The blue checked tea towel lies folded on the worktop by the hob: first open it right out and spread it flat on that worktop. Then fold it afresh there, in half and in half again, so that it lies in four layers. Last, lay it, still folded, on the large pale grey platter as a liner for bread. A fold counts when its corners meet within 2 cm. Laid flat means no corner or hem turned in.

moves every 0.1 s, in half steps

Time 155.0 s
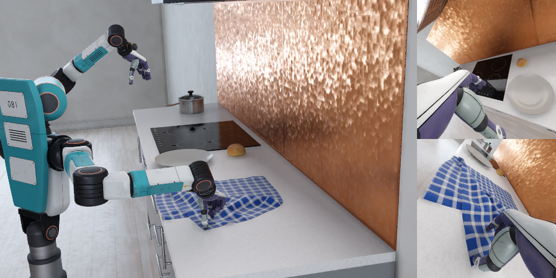C515 R494673636501600503530497595035t515510622i516584623m507536587r491532578l482532570e413622587 L424576793500600500444500417093t515510622i521397619m504395623r487394619l472398598e342574781

hold
hold
R498500501
R498502501
R500504500
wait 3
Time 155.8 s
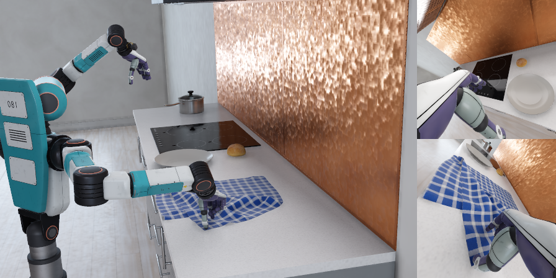C515 R494674636501600502530498595034t515510622i516584623m507536587r491532578l482532570e413622587 L424576793500600500444500417093t515510622i521397619m504395623r487394619l472398598e342574781

R499504498
Rt500501500i500497500
Rt500502500i500496500
R500504500t500505500i500490500m500500499r500499499
R500504500502500499500t500500501i500496500m500501500r500499500
Rt500503500i500498500
Rt500504500i500499500m500500501
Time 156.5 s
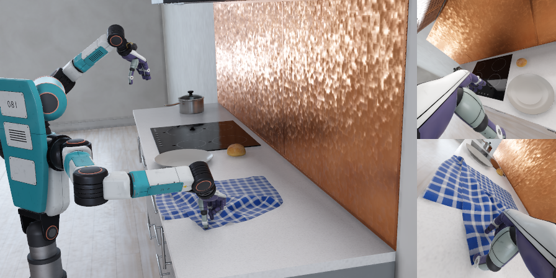C515 R494674636501600502530497595030t515512622i516577623m507537586r491531579l482532570e413622587 L424576793500600500444500417093t515510622i521397619m504395623r487394619l472398598e342574781

Rt500506500i500497500
R498506501504500499500t500507500i500495500r500500499
Rt500505500i499496500
Rt500508500
R500504500504500501500t501509500i500498500
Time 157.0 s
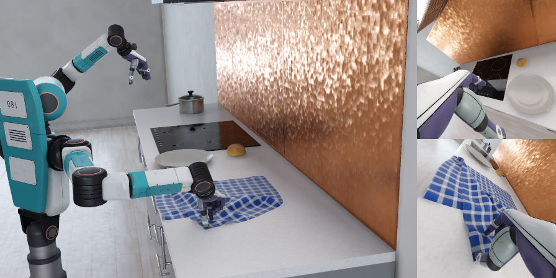C515 R494674636502600503530496595020t515519621i515572623m507536587r491531578l482532570e413622587 L424576793500600500444500417093t515510622i521397619m504395623r487394619l472398598e342574781

Rt500509500i500497500
R500506500504500499500t500504500
Rt500502501i500498500
R500504500t500502501i500497500
Ri500497500
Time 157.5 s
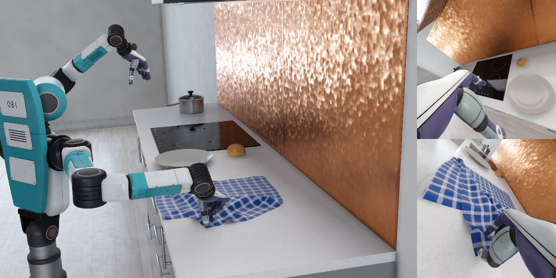C515 R494674636502600505530494595010t515527622i515568623m507536587r491531578l482532570e412623587 L424576793500600500444500417093t515510622i521397619m504395623r487394619l472398598e342574781

Rt501505499i501495499m500500499
Rt502517494i503483496m500499496r500499496l501499497
Rt503524491i504476493m500498496l502499496
Rt503523490i504476491m500498496r500499496
Rm500498496r500499496l502500496
